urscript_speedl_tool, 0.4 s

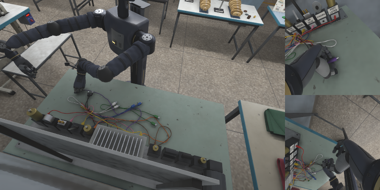R -680 709 620, 84 34 -41, -31 94 15, 10, tips 18 29 107, 18 65 108, 6 43 74, -10 41 66, -22 40 59. L -453 866 629, -26 96 1, 2 0 100, 10, tips 17 -29 106, 17 -65 108, 7 -43 74, -10 -40 66, -21 -39 60. Base. Camera 862, 4 82 57, 100 -5 0

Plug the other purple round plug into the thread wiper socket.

speedl(in_tool([0.000, 0.000, 0.000, 0.00, 0.00, 0.00]), a=5) # right
rq_move(227) # right
set_thumb([0.000, 0.000, 0.000]) # right
set_index([0.000, 0.000, 0.000]) # right
set_middle([0.000, 0.000, 0.000]) # right
set_ring([0.000, 0.000, 0.000]) # right
set_little([0.000, 0.000, 0.000]) # right
speedl(in_tool([0.000, 0.000, 0.002, 0.00, 0.00, 0.00]), a=5) # left
rq_move(250) # left
set_thumb([0.000, -0.007, 0.000]) # left
set_index([0.003, 0.017, 0.000]) # left
set_middle([0.000, 0.000, 0.000]) # left
set_ring([0.000, 0.000, 0.000]) # left
set_little([0.000, 0.000, 0.000]) # left
set_base([0.000, 0.000, 0.000])
